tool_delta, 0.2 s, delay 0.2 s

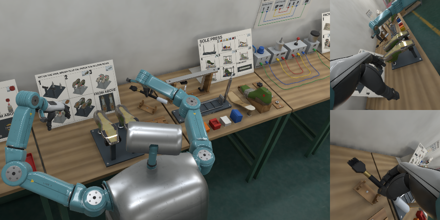R 26 1301 1434, 0 100 -1, 44 1 90, 8, tips 16 34 124, 22 57 125, 5 58 126. L -366 1140 1033, 0 100 0, -62 0 -78, 85, tips 15 3 125, 21 -97 125, 4 -97 125. Base. Camera 1433, 7 70 71, 100 -9 0

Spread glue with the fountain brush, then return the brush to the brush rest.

R500498491500500498492t503527489i498483493m500488494 L500500500t500500500i500500500m500500500 B500500500
